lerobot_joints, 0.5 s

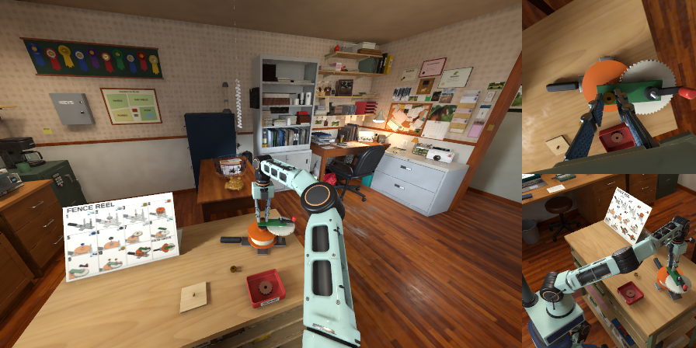R joints 43 63 66 56 -55 87 -159, 641 -191 157, 0 0 -100, -25 -97 0, 25. Torso joints 330. Camera 5 98 682, 84 -37 -39, -40 -92 0
{"j1.pos": 43.2, "j2.pos": 63.2, "j3.pos": 66.1, "j4.pos": 56.1, "j5.pos": -54.7, "j6.pos": 87.4, "j7.pos": -159.3, "grip.pos": 18, "t1.pos": 329.8}

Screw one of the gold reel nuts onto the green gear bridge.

{"j1.pos": 42.0, "j2.pos": 60.7, "j3.pos": 60.3, "j4.pos": 56.1, "j5.pos": -49.4, "j6.pos": 85.1, "j7.pos": -123.1, "grip.pos": 10, "t1.pos": 329.4}
